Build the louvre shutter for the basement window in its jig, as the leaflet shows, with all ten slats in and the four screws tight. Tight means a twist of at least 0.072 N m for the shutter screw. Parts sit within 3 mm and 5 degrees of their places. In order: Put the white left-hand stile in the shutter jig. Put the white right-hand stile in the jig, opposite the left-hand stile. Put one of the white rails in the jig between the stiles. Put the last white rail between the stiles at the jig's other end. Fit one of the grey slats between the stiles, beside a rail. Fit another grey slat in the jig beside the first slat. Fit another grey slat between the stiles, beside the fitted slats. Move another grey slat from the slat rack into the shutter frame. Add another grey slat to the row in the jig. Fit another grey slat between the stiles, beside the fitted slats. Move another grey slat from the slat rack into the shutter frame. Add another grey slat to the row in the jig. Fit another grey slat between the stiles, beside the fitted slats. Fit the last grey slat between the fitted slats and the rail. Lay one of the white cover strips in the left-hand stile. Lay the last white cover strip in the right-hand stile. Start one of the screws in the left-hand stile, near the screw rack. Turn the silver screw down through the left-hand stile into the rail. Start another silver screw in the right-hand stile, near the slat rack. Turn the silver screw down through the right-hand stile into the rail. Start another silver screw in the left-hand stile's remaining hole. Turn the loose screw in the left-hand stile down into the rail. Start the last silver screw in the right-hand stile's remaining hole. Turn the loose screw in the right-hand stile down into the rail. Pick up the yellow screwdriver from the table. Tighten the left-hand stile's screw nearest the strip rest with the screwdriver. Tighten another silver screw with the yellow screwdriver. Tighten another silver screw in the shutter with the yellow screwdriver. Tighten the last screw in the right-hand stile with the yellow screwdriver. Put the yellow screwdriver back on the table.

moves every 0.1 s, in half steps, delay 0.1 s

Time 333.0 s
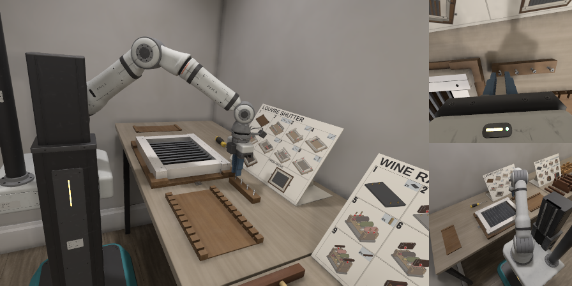C518 R530593465500600501545501411018e447494473

R500508502
R500506502498498500500
R500504502
R500502502
hold
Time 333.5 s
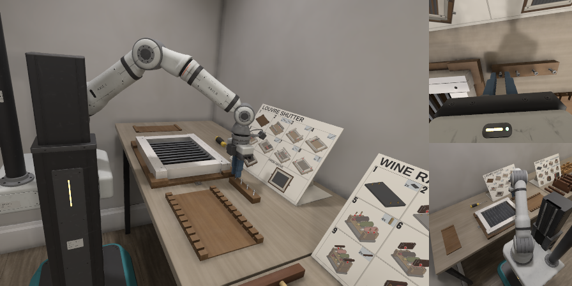C518 R531595466500600500546500411018e448495473

hold
hold
R500500500
hold
hold
hold
hold
R500500500500500500482
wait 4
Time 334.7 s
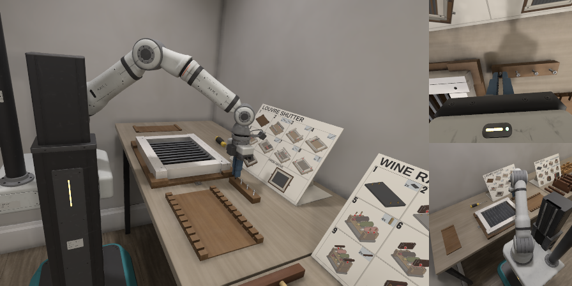C518 R531595466500600500545500411008e448495473

hold
hold
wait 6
R500492500
R500484502
R500478502
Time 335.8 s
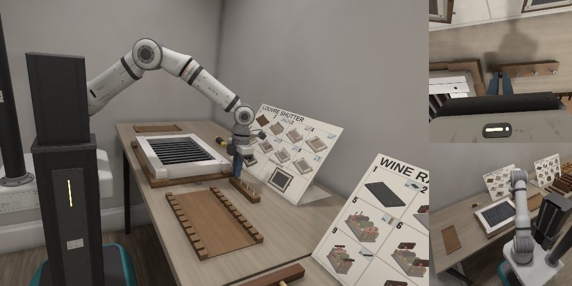C518 R531595466500600500545500411008e448495473

R500480500
R500480500
R500478500
R498472502
R497464505
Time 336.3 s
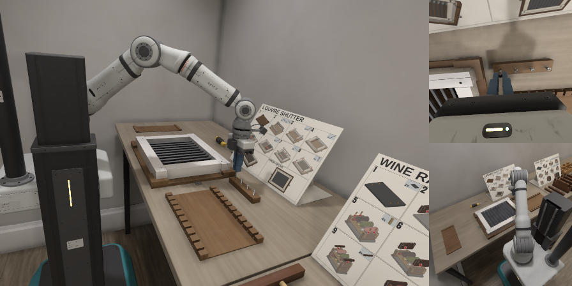C518 R531589466500600500545500411008e446493473

R494450509500502502500
R491440516
R479442530
R468454546502500500500
R458474560
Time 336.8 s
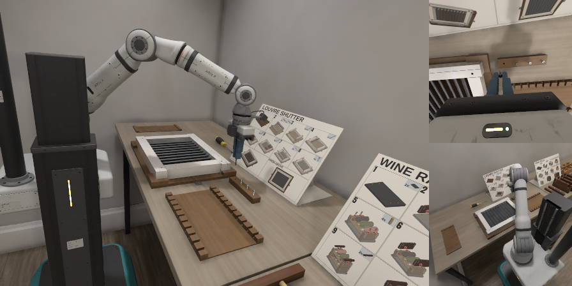C518 R528577469499600500545500411008e441488475

R455492567
R460512560
R469528544
R480534526
R489530516
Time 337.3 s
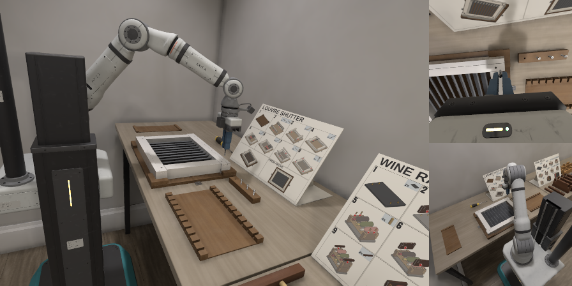C518 R519576484500600501545501410008e434481481

R493516507
R498506502
R500500500
hold
hold
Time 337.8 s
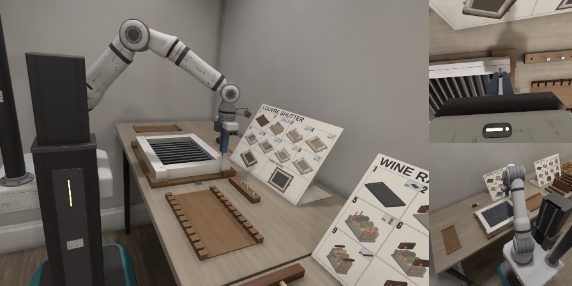C518 R517581486500600501545501411008e434481482

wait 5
R498502500
R498506500
R498508500
R498510500
hold
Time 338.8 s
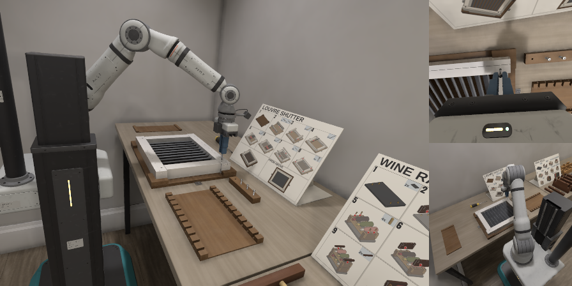C518 R517582486500600501545501411008e434481482

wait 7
R500500500
R502502500
R502504500
hold
R500502500
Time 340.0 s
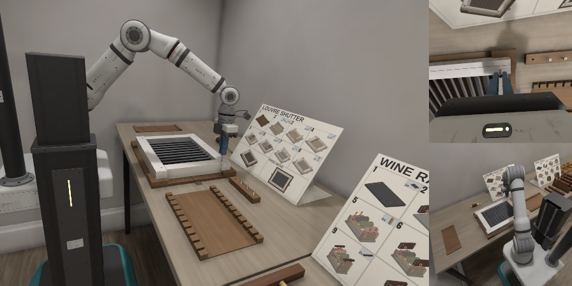C518 R517583486500600501545501411008e435482482

R500504500
R500506500
R498506500
R498506500
R500508502
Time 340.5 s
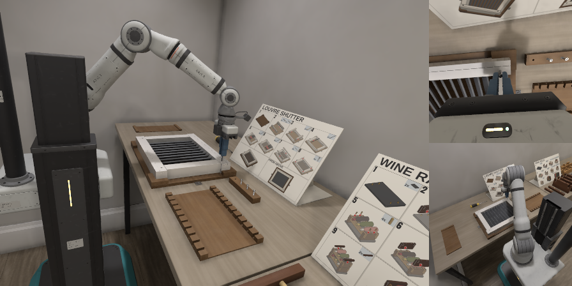C518 R517584486500600501545501411008e435482482

R502508502
R500508500
R500508500
R500508500
R500508500
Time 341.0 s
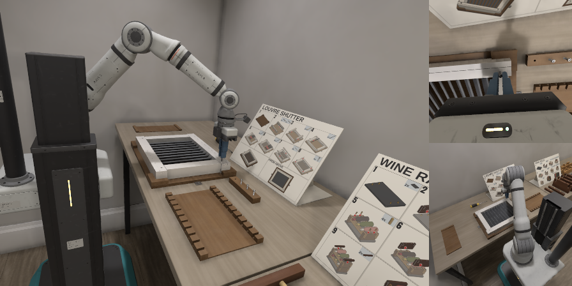C518 R517586486500600501545501411008e436483482

R500508500
R500508500
hold
R500502500
R500502500
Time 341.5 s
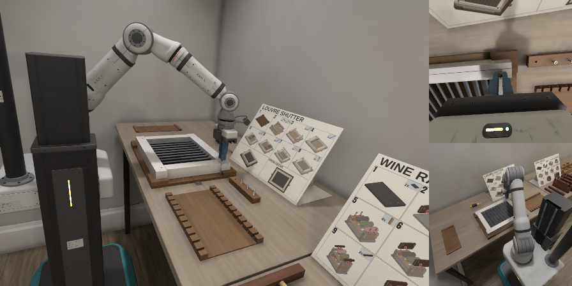C518 R517588486500600501545501411008e437483482

hold
R500502500
hold
R498502500
hold
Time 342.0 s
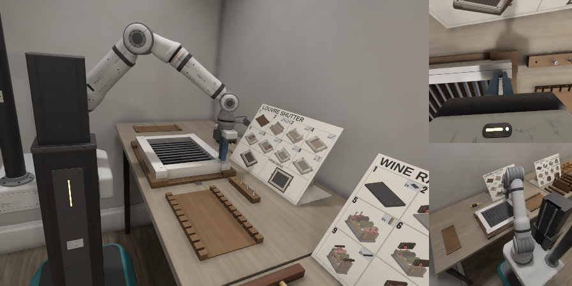C518 R517589486500600501545501411008e437484482

R500502502
hold
R500502500
R500502500
hold
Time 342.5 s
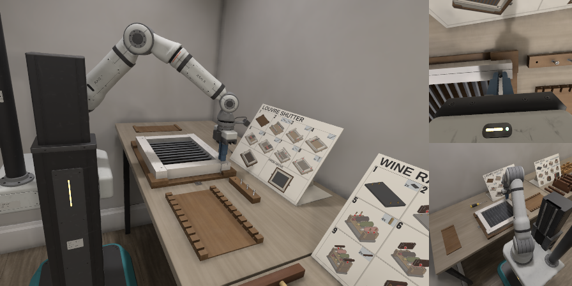C518 R517589486500600501545501411008e437484483

hold
hold
hold
hold
hold
hold
hold
hold
hold
hold
hold
R500500500500500500504
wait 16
R500500500500504500500
R500500500500516500500
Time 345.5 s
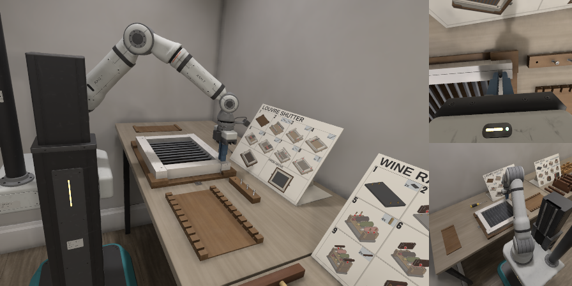C518 R517589486500600501545501411008e437484483

R500500500500526500500
R500500500500532500500
R500500500500532500500
R500500500500532500500
R500500500500532500500
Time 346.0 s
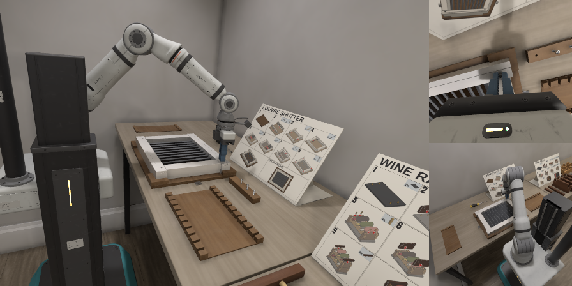C518 R517589486500600501524501403008e437484482

R500500500500532500500
R500500500500532500500
R500500500500532500500
R500500500498532500500
R500500500498532500500
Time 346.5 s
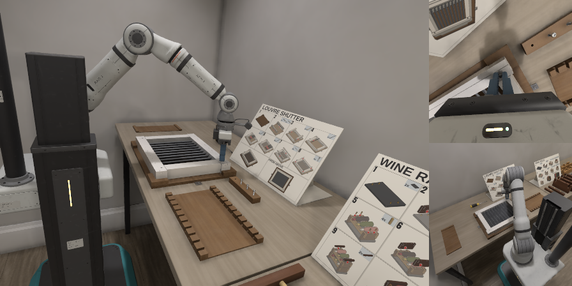C518 R517589486500600501495501400008e437484482

R500500500500532500500
R500500500500532500500
R500500500500532500500
R500500500500532502500
R500500500500532500500
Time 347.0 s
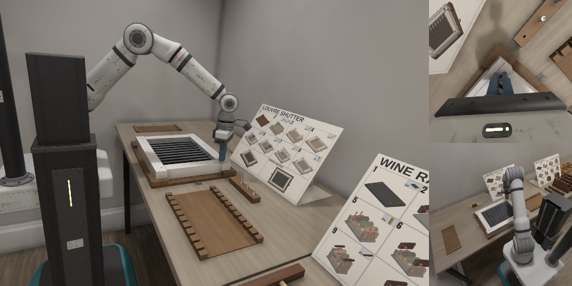C518 R517589486500600500467500406008e437484483

R500500500500532500500
R500500500500528500500
R500500500500516500500
R500500500500506500500
hold
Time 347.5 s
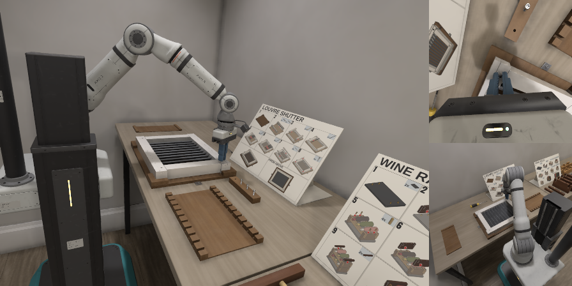C518 R516589487500600500445500416008e437484483

hold
R500500500500508500500
R500500500500534500500
R500500500500558500500
R500500500500568500500
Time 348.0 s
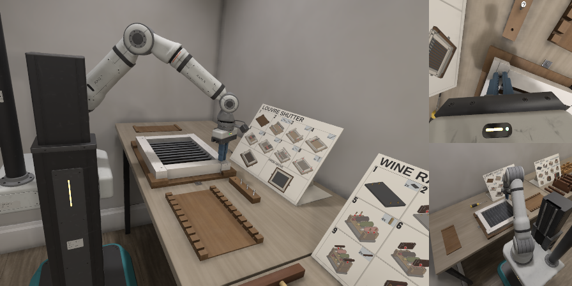C518 R516589487499600501437500423008e437484483

R500500500500570500500
R500500500500572500500
R500500500498572500500
R500500500498572502500
R500500500500570502500
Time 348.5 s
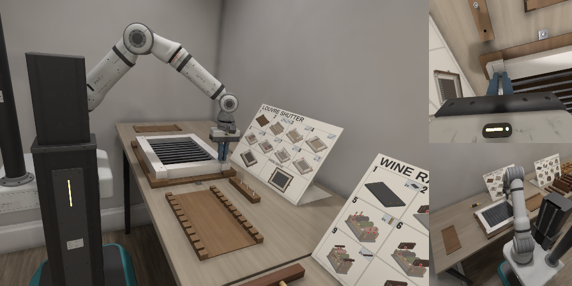C518 R516589487500600501405500469008e437484483

R500500500500570500500
R500500500500570500500
R500500500500572500500
R500500500500572500500
R500500500498572500500
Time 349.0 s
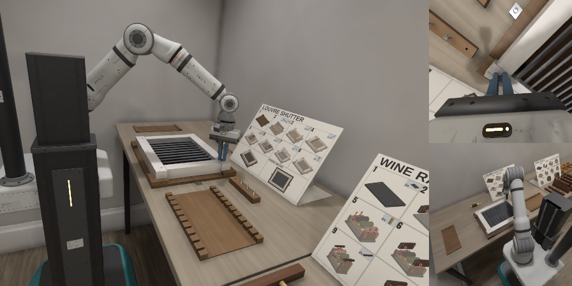C518 R516589487499600501407499538008e437484482

R500500500498570500500
R500500500500562500500
R500500500500538500500
hold
hold
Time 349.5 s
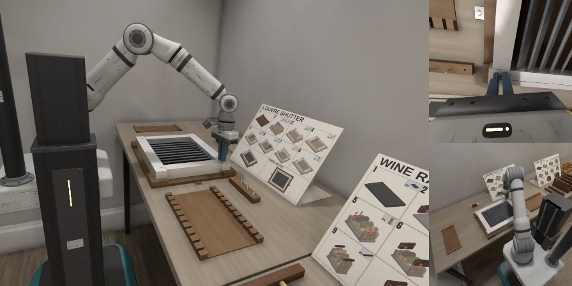C518 R517589488499600501440499580008e437484483

R500500500500500500514
R500500500500500500507
hold
hold
hold
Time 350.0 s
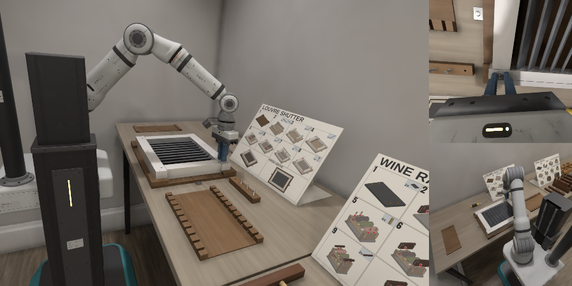C518 R517589488499600501441499581015e437484483

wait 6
R500500500500492500500
R500500500500470500500
R500500500500448500500
R500498500500436500500
R500498500500434500500
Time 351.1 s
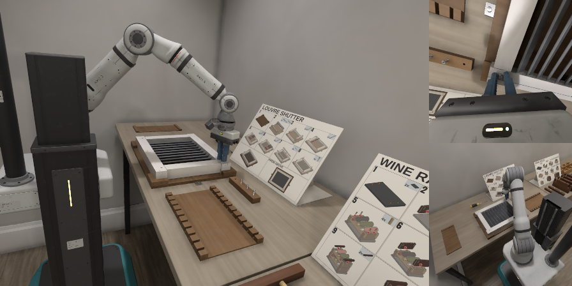C518 R517589487499600500422499563015e437484483

R500500500502436500500
R500500502502436500500
R498500500500436500500
R498500500500436498500
R500500500500436498500
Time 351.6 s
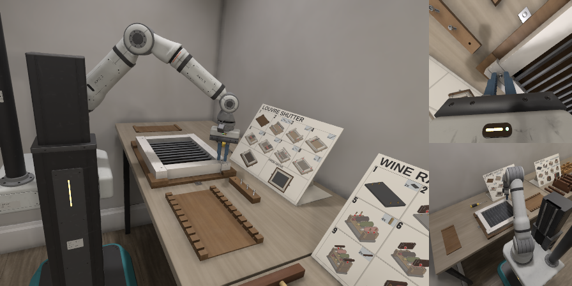C518 R516589487499600500401499510015e437484483

R500500500500436500500
R500500500500436500500
R500500502500436500500
R500498500500434500500
R500500500500434500500
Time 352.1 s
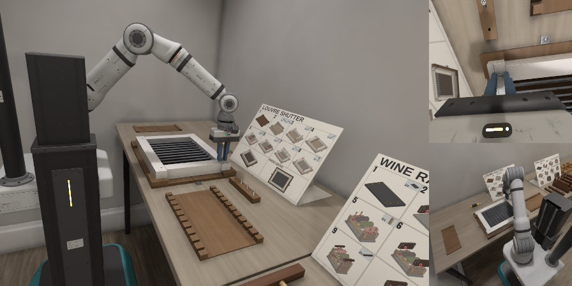C518 R516589487500600500411500454015e437484483

R500500500502436500500
R500500500502436500500
R500498500500436500500
R500498500500436500500
R500500502500436500500
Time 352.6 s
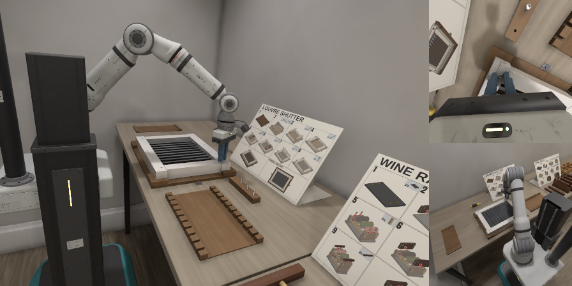C518 R516589487500600501446501416015e437484483

R500500500500436500500
R500500500500434500500
R500500500500434500500
R500500500500436500500
R500500500500436498500
